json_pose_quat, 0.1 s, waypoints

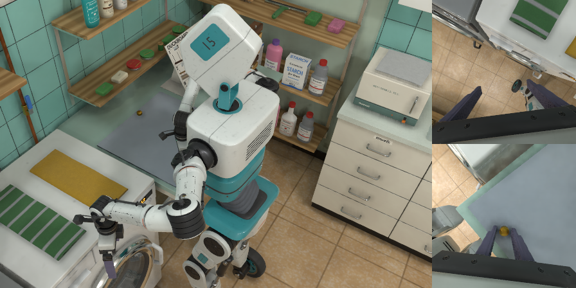R 294 -35 823, 0 0 -100, 75 -66 0, 40. L 150 517 947, 0 0 -100, 64 -77 -1, 128. Base. Camera -519 990 2254, 38 -60 -71, -82 -57 5
{"right": {"position": [0.294, -0.035, 0.823], "rotation": [0.001, -0.910, -0.414, 0.000], "gripper": 0.040}, "left": {"position": [0.150, 0.517, 0.947], "rotation": [0.002, -0.939, -0.343, 0.001], "gripper": 0.128}, "base": [0.000, 0.000, 0.000]}

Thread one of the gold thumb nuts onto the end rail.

{"right": {"position": [0.294, -0.035, 0.824], "rotation": [0.003, -0.910, -0.414, 0.004], "gripper": 0.000}, "left": {"rotation": [0.002, -0.941, -0.338, 0.002]}}
